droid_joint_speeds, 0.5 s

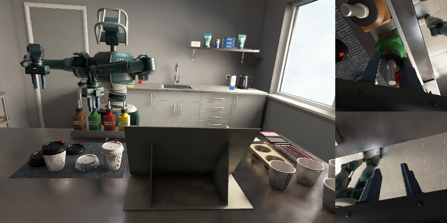R joints 115 95 -94 131 -77 107 38, 278 -379 262, 0 0 -100, 1 -100 0, 36. L joints 97 7 -99 101 96 -81 -35, 365 -48 163, 0 0 -100, -79 61 0, 36. Torso joints 507. Base. Camera 1457 290 467, -96 7 -27, 6 100 5

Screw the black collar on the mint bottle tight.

[0.00, 0.00, 0.00, 0.00, 0.00, 0.00, 0.00, 0.68, -0.05, 0.00, 0.05, 0.00, -0.05, -0.05, -2.03, 0.99, 0.000, 0.000, 0.000, 0.000]
